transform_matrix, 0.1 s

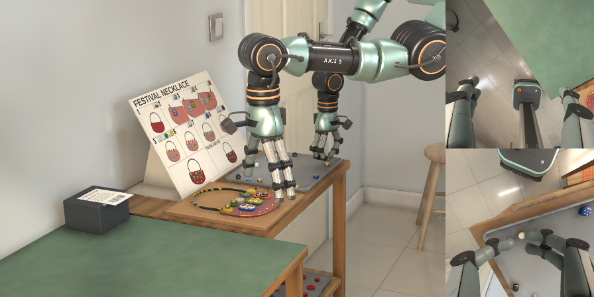R 91 -493 25, 0 0 -100, 92 39 0, 14, tips 0 -16 130, 12 15 131, -12 15 131. L 614 134 243, 0 0 -100, 0 -100 0, 126, tips 0 75 145, 12 -74 147, -12 -74 147. Base. Camera 1196 1283 699, -38 -88 -29, -91 41 -4
right matrix: -0.387 0.922 0.002 0.091 0.922 0.387 0.001 -0.493 0.000 0.002 -1.000 0.025; gripper: 0.014; thumb: 0.000 -0.016 0.130; index: 0.012 0.015 0.131; middle: -0.012 0.015 0.131
left matrix: 1.000 0.000 -0.002 0.614 0.000 -1.000 0.001 0.134 -0.002 -0.001 -1.000 0.243; gripper: 0.126; thumb: 0.000 0.075 0.145; index: 0.012 -0.074 0.147; middle: -0.012 -0.074 0.147
base: 0.000 0.000 0.000

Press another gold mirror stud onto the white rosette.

right matrix: -0.388 0.922 0.001 0.090 0.922 0.388 0.005 -0.493 0.004 0.003 -1.000 0.024
